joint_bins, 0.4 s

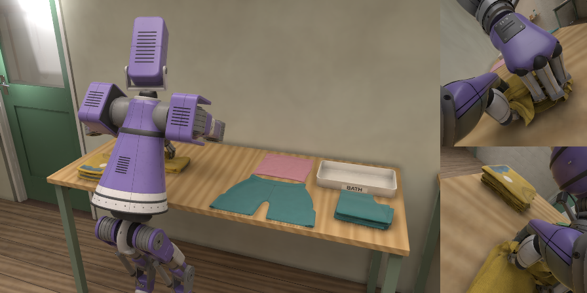R joints 86 0 -90 75 73 -56 -21, 402 186 26, 2 -13 -99, -8 99 -14, 5, tips 16 39 122, 21 59 125, 4 59 124, -13 56 122. L joints 68 48 -62 72 120 -59 -87, 495 190 16, 3 -25 -97, -12 96 -25, 16, tips 16 -38 120, 20 -68 124, 4 -70 124, -12 -71 122. Torso joints 456. Base. Camera -1122 -771 879, 85 34 -39, 37 -93 -1

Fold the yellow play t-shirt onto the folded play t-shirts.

128 128 128 128 128 128 128 0 128 128 128 128 128 128 128 128 128 128 128 128 121 125 136 120 140 124 114 0 128 125 128 128 132 128 128 132 128 128 132 128 128 128 128 128
